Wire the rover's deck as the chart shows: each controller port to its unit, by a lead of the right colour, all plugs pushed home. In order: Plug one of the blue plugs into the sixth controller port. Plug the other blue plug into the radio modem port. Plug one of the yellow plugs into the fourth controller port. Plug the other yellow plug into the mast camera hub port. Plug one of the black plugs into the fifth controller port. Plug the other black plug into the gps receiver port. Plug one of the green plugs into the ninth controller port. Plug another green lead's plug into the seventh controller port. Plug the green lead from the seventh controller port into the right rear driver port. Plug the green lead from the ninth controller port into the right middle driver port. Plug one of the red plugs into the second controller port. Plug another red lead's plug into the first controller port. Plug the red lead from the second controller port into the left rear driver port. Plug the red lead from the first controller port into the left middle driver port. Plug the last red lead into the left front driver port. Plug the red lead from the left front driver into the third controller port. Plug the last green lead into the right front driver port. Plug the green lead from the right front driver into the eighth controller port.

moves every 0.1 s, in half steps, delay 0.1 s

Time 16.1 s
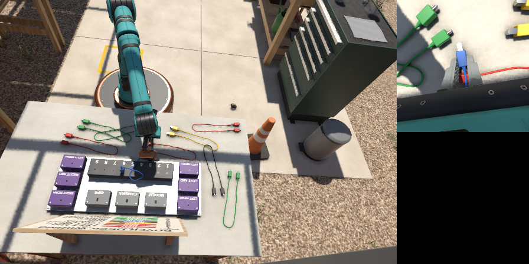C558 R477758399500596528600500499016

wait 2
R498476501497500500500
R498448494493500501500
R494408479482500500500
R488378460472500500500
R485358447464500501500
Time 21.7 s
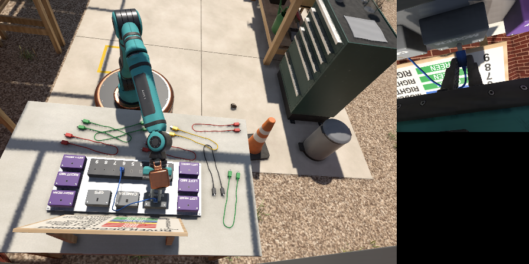C558 R492741317500551414600500500016

R497492497
R499498498
R500506500
R500510503
R500512503
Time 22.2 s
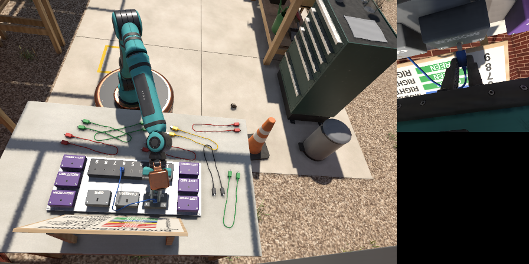C558 R492741316500551414600500500016

R497514503500502500500
R497514503
R497514503
R497516503
R496518501
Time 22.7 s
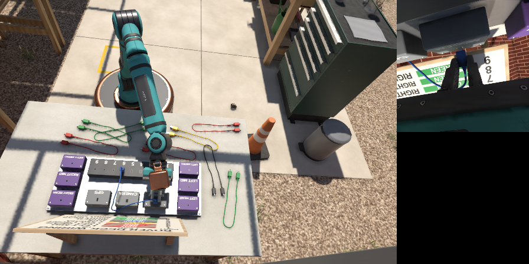C558 R492743317500550414600500500016

R496520501
hold
hold
R497514500
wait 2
R497508500
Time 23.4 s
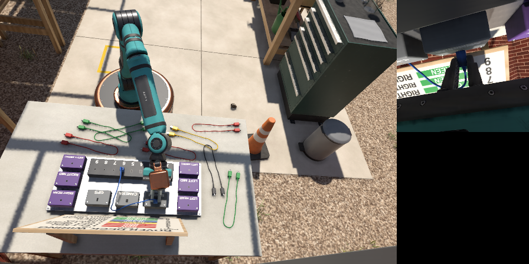C558 R492744317500549413600500500016

R497500500506500501515
R497500500504500499508
R497496500503500500500
hold
R498488507
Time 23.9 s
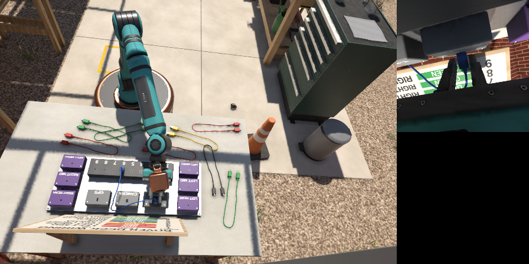C558 R492745316500551414600500500024

R498478517
R497462531
R498440542507496499500
R501424546513490500500
R503414539521484501500
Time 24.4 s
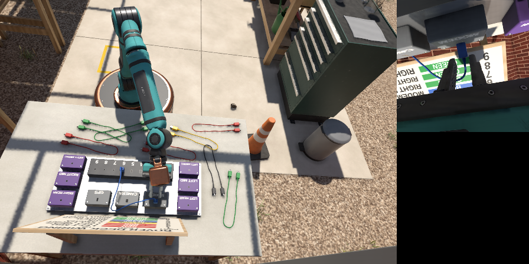C558 R492739321500553415600501500024

R506414529524480501500
R506408523531476503504
R507392528538468505500
R509376539545462507500
R515368563554452513500
